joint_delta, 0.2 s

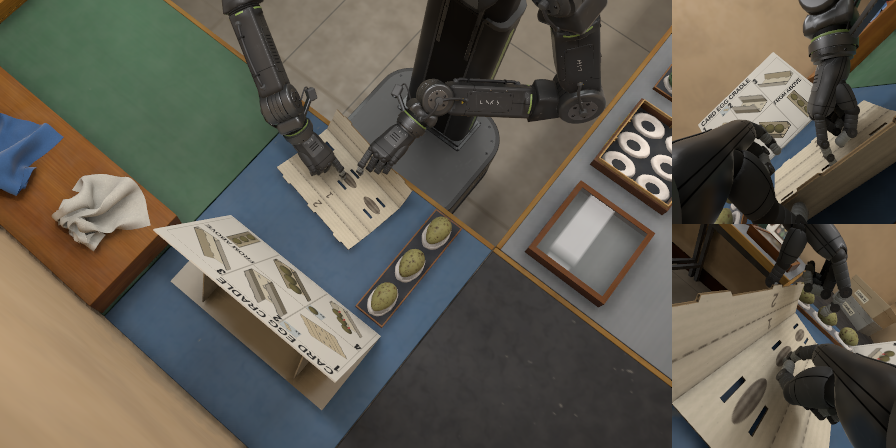R joints 59 29 -99 84 90 -32 -42, 443 -12 14, 0 2 -100, 6 100 2, 0, tips 28 66 79, 24 93 101, 5 34 54, -8 32 49, -18 31 46. L joints -10 28 -44 122 -39 -53 60, 397 85 70, 44 -5 -90, -89 9 -44, 38, tips 13 -5 96, 13 -75 97, 5 -36 63, -9 -34 55, -18 -33 50. Torso joints 811. Base. Camera 890 391 1419, -24 -20 -95, -64 77 1

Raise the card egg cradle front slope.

R495491496485499497492500t500500500i503496501m500499500r500500500l500500500 L501492500474489516511497t500498500i499500500m500500500r500500500l500500500 B500500500
